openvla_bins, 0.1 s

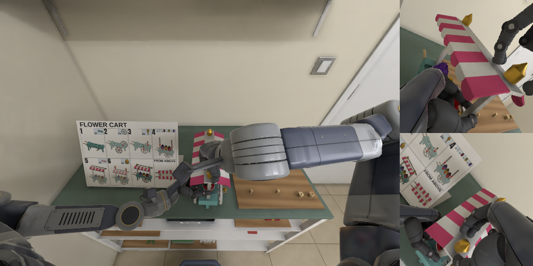R 28 114 405, 1 75 66, -33 -62 71, 35, tips 15 22 124, 24 71 125, 7 72 125, -10 40 66, -21 39 59. L 27 188 472, 96 25 11, -8 66 -75, 0, tips 15 -34 124, 16 -55 126, 7 -45 63, -10 -43 56, -22 -42 51. Base. Head 0 41. Camera 609, 0 -75 -66

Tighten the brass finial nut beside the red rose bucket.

128 128 128 128 109 111 93 128 128 128 128 128 128 128 128 128 128 128 128 128 128 128 128 128 128 128 128 128 0 128 128 128 128 128 128 128 128 128 128 128 128 128 128 128 128 128 128 128 128
